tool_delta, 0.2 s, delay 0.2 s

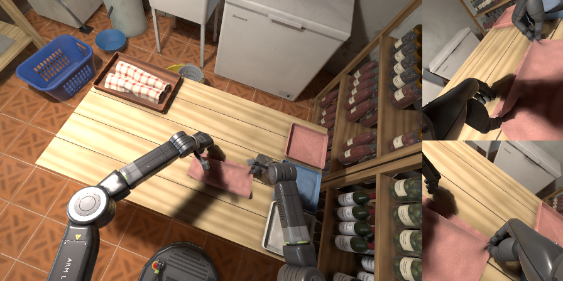R 260 833 209, -21 95 -22, 24 27 93, 0, tips 13 43 124, 19 52 126, 3 48 125, -13 48 121, -28 49 109. L 44 834 291, -3 100 -6, -73 -6 -68, 42, tips 12 -18 125, 21 -74 126, 4 -74 125, -13 -75 122, -27 -77 109. Base. Camera 858, 9 92 38, 100 -9 0

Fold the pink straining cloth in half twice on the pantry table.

R500500500498500500513t502487500i503513501m500515500r499517501l499518501 L500500500500500500501t502501500i500500500m500500500r500500500l500500500 B500500500
